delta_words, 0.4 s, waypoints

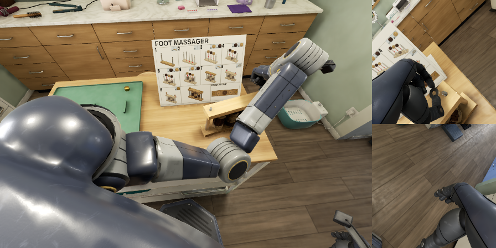R 408 558 -50, -20 98 -8, 91 21 35, 96, tips 15 -12 123, 21 106 124, 4 106 125, -13 107 122, -28 104 102. L 292 407 436, 0 100 0, -4 0 -100, 7, tips 18 -30 107, 18 -61 108, 6 -44 69, -10 -41 62, -22 -40 56. Base. Head 33 56. Camera 1446, 0 83 56, 100 0 0

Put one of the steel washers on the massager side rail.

R right 0 L left 2 down 1 tipaway 0 close 4t499498498i501505498m500500500r500500500l500500500 B500500500 E500500
